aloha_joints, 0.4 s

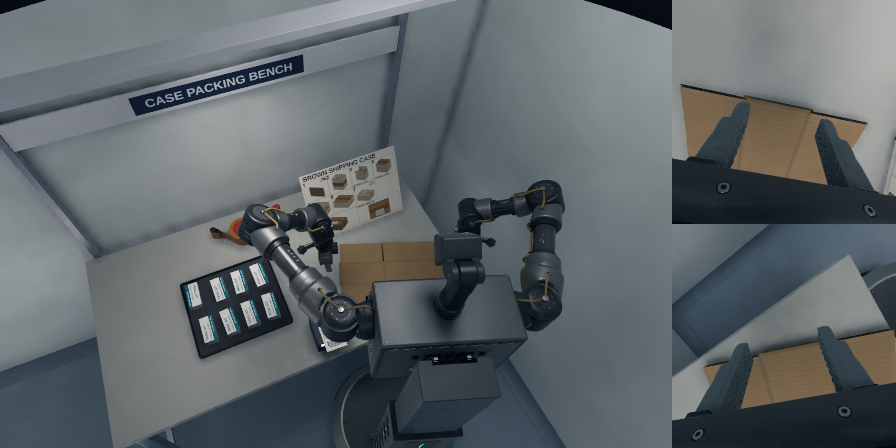R joints 91 26 -121 111 -71 -10 85, 448 -254 118, -1 -17 -98, -100 4 0, 60. L joints 92 40 -122 108 -52 -4 62, 467 266 110, -1 -14 -99, 100 -4 0, 60. Torso joints 796. Base. Camera -382 319 1649, 55 -5 -83, -6 -100 2
[1.601, 0.697, -2.138, 1.883, -0.916, -0.075, 1.085, 0.55, 1.595, 0.462, -2.107, 1.932, -1.244, -0.172, 1.488, 0.54, 0.796, 0.000, 0.000, 0.000]

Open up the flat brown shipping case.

[1.493, 0.648, -2.138, 1.800, -0.859, -0.124, 1.050, 0.55, 1.495, 0.328, -2.152, 1.792, -1.278, -0.216, 1.522, 0.54, 0.796, 0.000, 0.000, 0.001]
